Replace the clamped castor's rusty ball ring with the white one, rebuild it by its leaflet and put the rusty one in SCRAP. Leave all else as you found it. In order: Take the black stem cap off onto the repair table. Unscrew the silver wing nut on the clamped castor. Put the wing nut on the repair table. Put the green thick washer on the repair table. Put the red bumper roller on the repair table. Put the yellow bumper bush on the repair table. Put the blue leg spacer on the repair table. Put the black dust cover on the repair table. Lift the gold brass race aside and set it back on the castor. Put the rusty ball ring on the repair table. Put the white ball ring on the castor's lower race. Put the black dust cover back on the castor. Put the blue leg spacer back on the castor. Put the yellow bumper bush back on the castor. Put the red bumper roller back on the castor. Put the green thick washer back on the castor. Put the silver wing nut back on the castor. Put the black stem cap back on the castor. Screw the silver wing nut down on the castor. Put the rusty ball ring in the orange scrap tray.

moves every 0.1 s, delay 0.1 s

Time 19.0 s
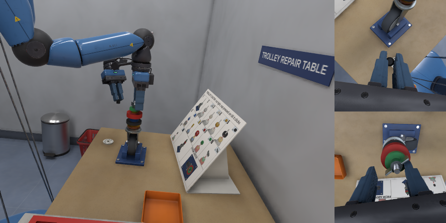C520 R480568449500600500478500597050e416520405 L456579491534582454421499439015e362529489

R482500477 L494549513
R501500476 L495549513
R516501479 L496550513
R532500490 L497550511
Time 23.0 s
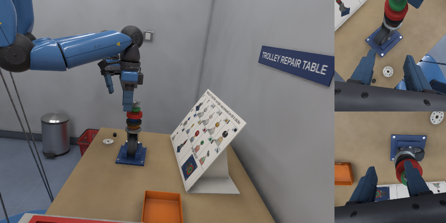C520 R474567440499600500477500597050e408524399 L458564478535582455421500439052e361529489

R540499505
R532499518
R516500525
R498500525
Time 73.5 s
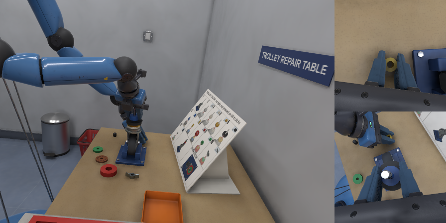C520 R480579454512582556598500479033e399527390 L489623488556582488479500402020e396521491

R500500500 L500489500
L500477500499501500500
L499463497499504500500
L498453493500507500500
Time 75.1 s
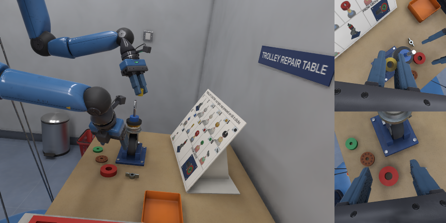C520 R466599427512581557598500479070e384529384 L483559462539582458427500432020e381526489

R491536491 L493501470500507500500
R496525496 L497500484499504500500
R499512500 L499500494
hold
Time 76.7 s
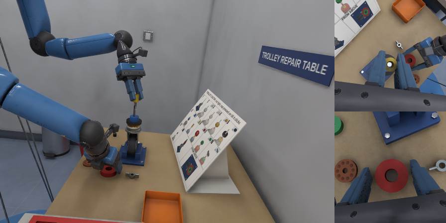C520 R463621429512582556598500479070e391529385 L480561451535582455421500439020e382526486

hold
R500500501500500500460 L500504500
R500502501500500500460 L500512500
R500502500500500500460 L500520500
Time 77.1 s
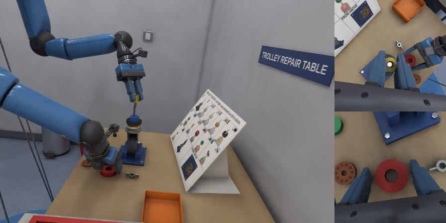C520 R463622430512582556598500479070e391529385 L480563451535582455421500439020e381526486

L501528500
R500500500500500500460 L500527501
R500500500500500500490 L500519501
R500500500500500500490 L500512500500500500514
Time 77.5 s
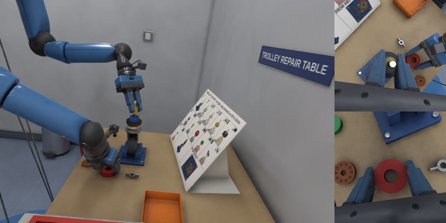C520 R463622430512582556598500479056e392529385 L480574451535582454421500439020e381526486

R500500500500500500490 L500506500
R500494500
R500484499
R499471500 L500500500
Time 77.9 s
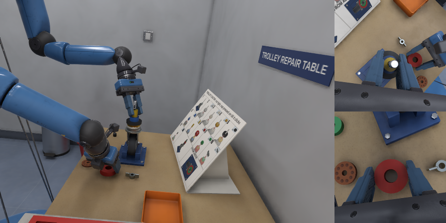C520 R463620429512582556598500479056e391529385 L480576451535582454421500439033e381527486

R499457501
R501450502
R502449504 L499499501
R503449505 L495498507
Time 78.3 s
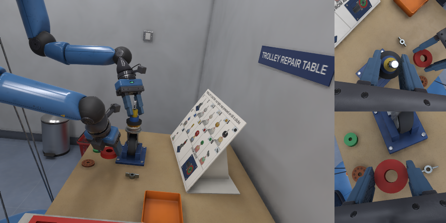C520 R463601430513582556598499479056e382529383 L480576451535582454421500439034e381526486

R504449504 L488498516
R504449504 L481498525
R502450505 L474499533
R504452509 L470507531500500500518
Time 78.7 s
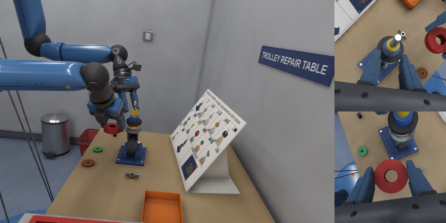C520 R465579431512582556598500479056e379529383 L474575459535582454421500439034e375528488

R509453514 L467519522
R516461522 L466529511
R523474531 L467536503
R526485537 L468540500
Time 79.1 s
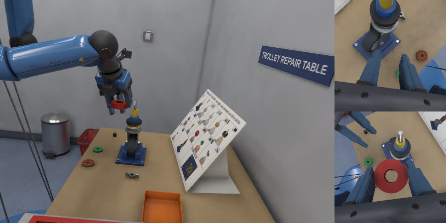C520 R470561439512582556598500479056e386529384 L459585467535582454421500439042e361529489

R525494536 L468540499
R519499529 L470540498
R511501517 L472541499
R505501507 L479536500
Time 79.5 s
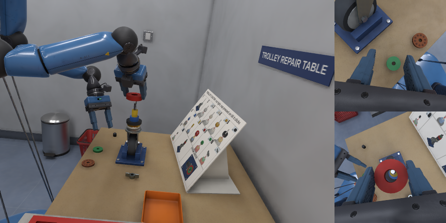C520 R479558454512582556598500479056e399527390 L446603466535582454421500439052e351528488

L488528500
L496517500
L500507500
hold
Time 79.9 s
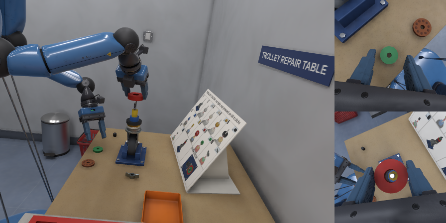C520 R480559455512582556598500479056e401527391 L441614466535582454421500439052e350528488

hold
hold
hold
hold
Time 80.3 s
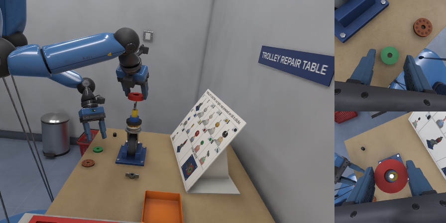C520 R480559455512582556598500479056e401527391 L441614466535582454421500439052e351528488

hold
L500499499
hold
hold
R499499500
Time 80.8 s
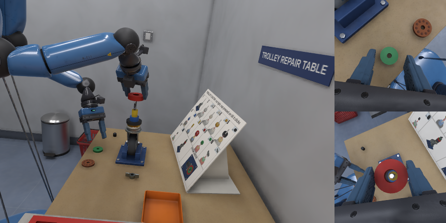C520 R480559455512582556598500479056e401527391 L441614465535582454421500439052e350528488

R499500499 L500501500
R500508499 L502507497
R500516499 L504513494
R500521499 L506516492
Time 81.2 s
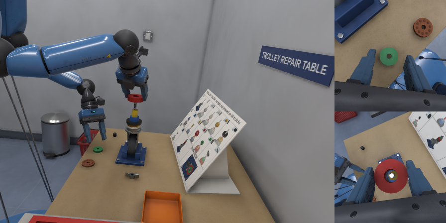C520 R480561454512582556598500479056e400527391 L442616465535582454421500439052e351528488

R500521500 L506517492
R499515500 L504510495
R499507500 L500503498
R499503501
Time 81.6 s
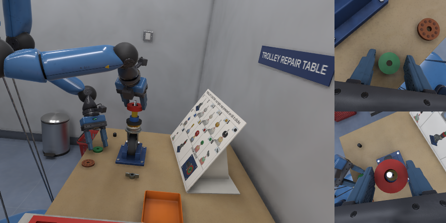C520 R480569454512582556598500479056e399527390 L444621462535582454421500439052e357529489

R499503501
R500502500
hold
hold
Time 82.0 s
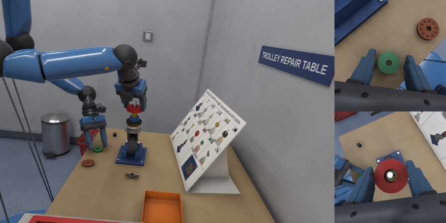C520 R479570454512582556598500479056e399527390 L444621462535582454421500439052e357529489

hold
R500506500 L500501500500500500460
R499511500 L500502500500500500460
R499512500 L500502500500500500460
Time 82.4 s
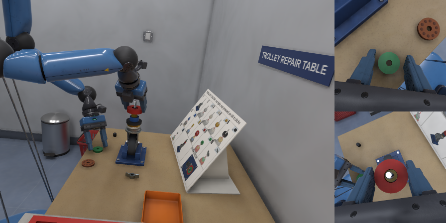C520 R479573454512582556598500479056e399527390 L444622462535582454421500439051e358529489

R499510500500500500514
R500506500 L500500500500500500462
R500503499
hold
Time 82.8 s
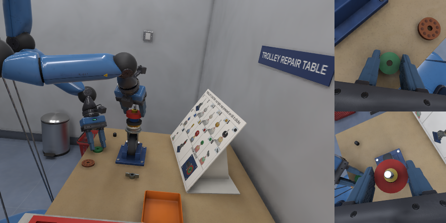C520 R479576454512582556598500479056e399527390 L444622462535582454421500439037e358529489

hold
L500499500
L499496500
R499499499 L499488499
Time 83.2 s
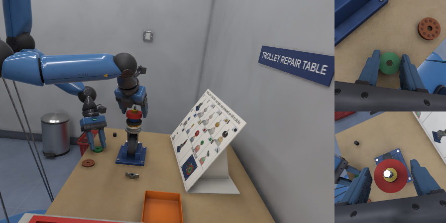C520 R479576454512582556598500479070e399527390 L444622462535582454421500439037e358529489

R499499496 L500479499
R496499487 L503468499
R493499475 L505459498
R492499464 L507455497
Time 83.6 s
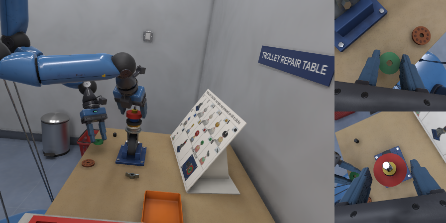C520 R478575448512582557598500479070e396528388 L445608462535582455421500439037e351528489

R493500459500499500464 L509456495
R495507467498493498500 L510455495500500500500
R498514479495486497500 L510454495
R502518487493480495500 L510454497
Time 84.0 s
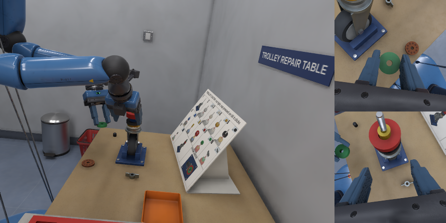C520 R476578434508583555599497490068e393528385 L449588460535582455421500439037e349528489

R504519491492475494500 L512454497
R504520493491473493500 L513455496
R504521493490472493500 L515457495
R504522494491471493500 L522462493
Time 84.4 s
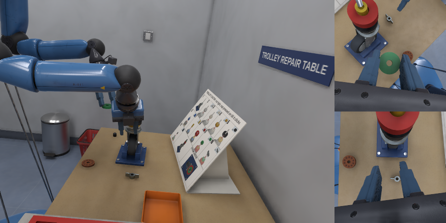C520 R478586431498588547596488525034e400527387 L454570459535582455421500439037e352529489

R504522494491470493500 L530468490
R505523493491471492500 L537478488
R507523493491471492500 L541489486
R507522493490471493500 L539496487
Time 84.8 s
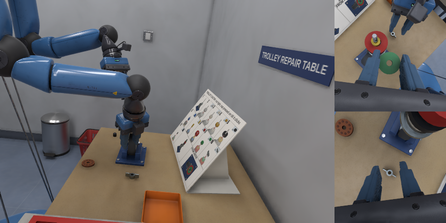C520 R480596428491594532573484566034e408525390 L468558454535582455421500439037e367529488

R507521494490471493500 L532500490
R506521494491471492500 L521502493
R506520494491471492500 L510501496
R505521494491472492500 L503500498
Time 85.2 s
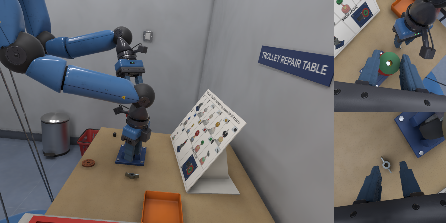C520 R483606425492599514535490593034e415523393 L480559451535582455421500439037e382526486

R504520496492473493500
R502516497493479495500
R501510499495486496500
R500506499498493498500
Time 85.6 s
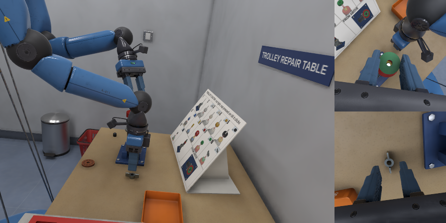C520 R485614424498600501499499600034e418521397 L480559450535582455421500439037e382526486

R499502499500498499500
R500499500
hold
hold
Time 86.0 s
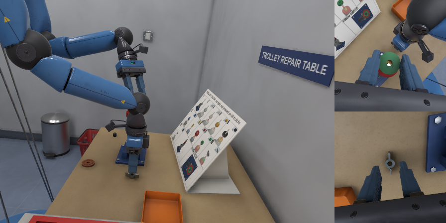C520 R485615424500600500495500600034e418521397 L481559450535582455421500439037e382526486

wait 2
R500500501
hold
R500500500
hold
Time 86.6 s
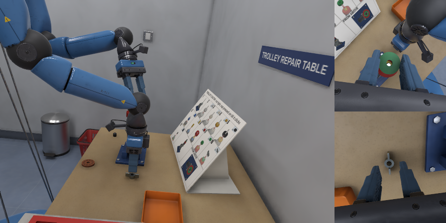C520 R485615424500600500495500600034e418521397 L480559450535582455421500439037e382526486

hold
R500500500500501500500 L499500501
R500501499500503500500 L498500502
R499501499500505500500 L498501502
R499501500500506500500 L499503501
R499503499500507500500 L499504500
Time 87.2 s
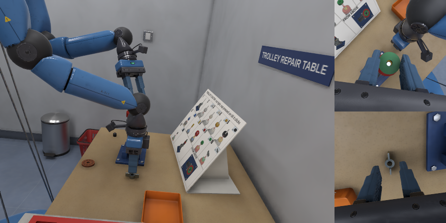C520 R485616424500600500499500600034e418521397 L480559451535582455421500439037e382526486

R499506499500508500500 L500504500
R499515499
R501523500
R501516500
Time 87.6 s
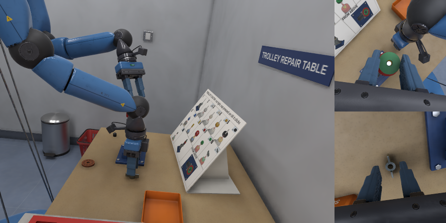C520 R484619423500600500509500600034e420520398 L480560451535582455421500439037e381526486

hold
hold
L499500500
hold
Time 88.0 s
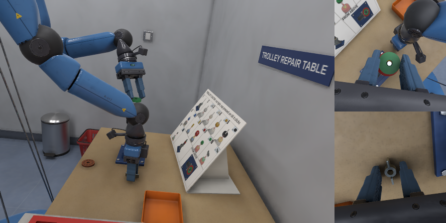C520 R485624423500600500509500600034e424518399 L480560451535582455421500439037e381526486

R500500500
R500501500500500500465 L500505500
R500502500 L500514500
R500502500 L500518500
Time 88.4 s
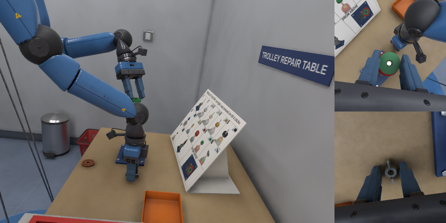C520 R484624423500600500509500600034e424518399 L480561451535582455421500439037e381526486

L500517500
L499513500500500500515
L499507500
hold
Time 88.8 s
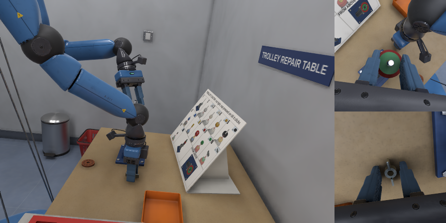C520 R485624423500600500509500600034e425517400 L480569451535582455421500439037e380527486

hold
hold
R500498499
R500492499
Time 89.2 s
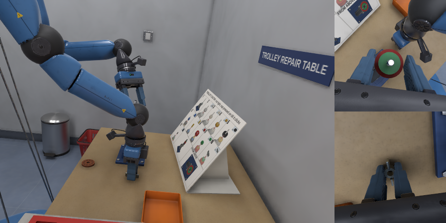C520 R485624423500600500509500600018e425517400 L480569451535582455421500439052e380527486

R500482500 L499499501
R499469501500498500500 L494498507
R499456501500494500500 L486497517
R499448502500490500500 L479498528
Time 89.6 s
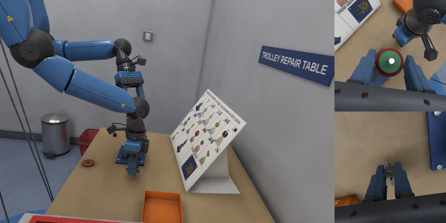C520 R485614423500600501506499600018e415523396 L478569453535582455421500439052e377527487

R499446504499487501500 L474501537
R500447505499485501500 L474508540500500500476
R501448505500484500500 L477520539
R500448505500484501500 L481530537
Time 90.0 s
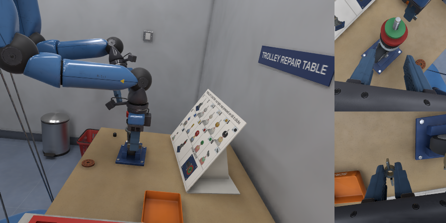C520 R484593424500600500489500599018e411524395 L468570467535582455421500439052e368529489

R499448505500484501500 L484535534
R499450507500485500500 L486536533
R498455512499486501500 L486536534
R497465524499486501500 L485536534
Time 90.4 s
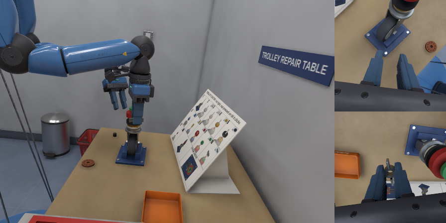C520 R484571427500600501466500594018e411524395 L460584482535582454421500439028e363529489

R496479538500485500500 L484537534
R494491545500486500500 L485537532
R493497545500487500500 L487537530
R494499535501490500500 L490534522
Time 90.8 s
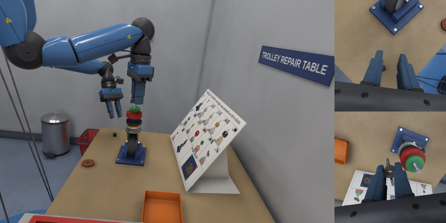C520 R481561441500600499447501585018e415522402 L453601497535582454421500439028e364529491

R496501521501494500500 L494527511
R498501510 L497517503
L500507500
hold
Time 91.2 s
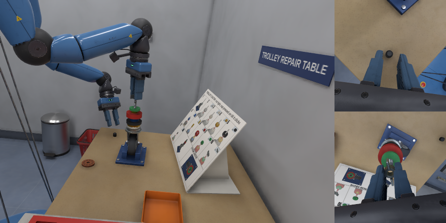C520 R479561452500600500438500579018e416520407 L450613503535582454421500439028e369528494

L500499500
hold
hold
hold
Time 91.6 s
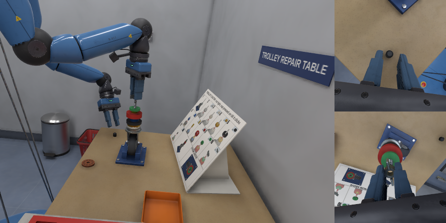C520 R479561452500600500439500579018e416520407 L450613503535582455421500439028e369528494

L500500500
hold
hold
R499502500 L503507497
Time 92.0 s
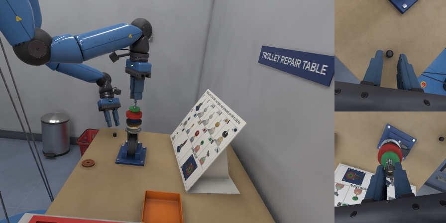C520 R479561452500600500439500579018e416520407 L450613503535582455421500439028e369528494

R499504500 L506514493
R499505500 L507517490
R500504500 L507517489
R500503500 L505511493
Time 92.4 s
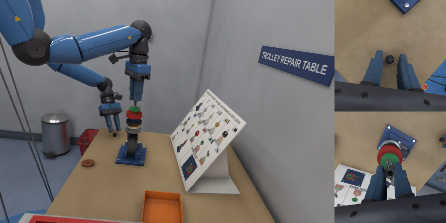C520 R479563452500600500439500579018e415520406 L453620500535582455421500439028e373528495

hold
hold
hold
hold
